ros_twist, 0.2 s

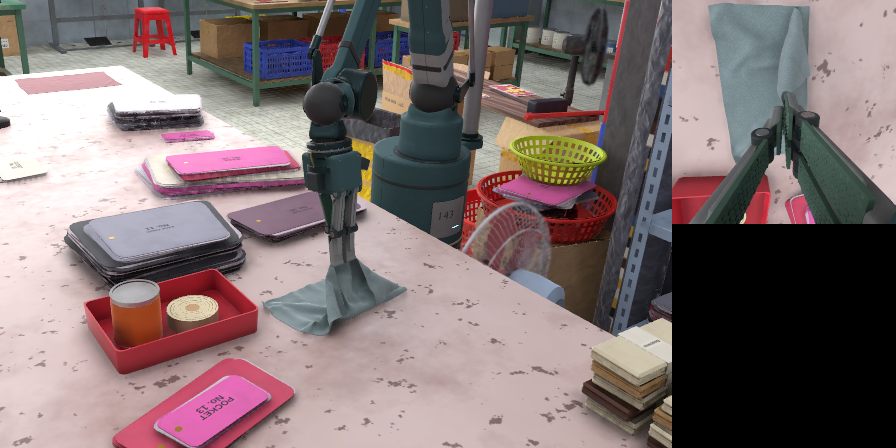R 457 -616 864, 19 2 -98, 97 12 19, 2. Camera 1522 -1386 1515, -74 53 -41, 57 82 3

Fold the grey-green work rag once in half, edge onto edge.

twist: {linear: {x: -0.066, y: -0.010, z: -0.035}, angular: {x: 0.04, y: -0.23, z: -0.01}}
gripper: {position: 0.000}
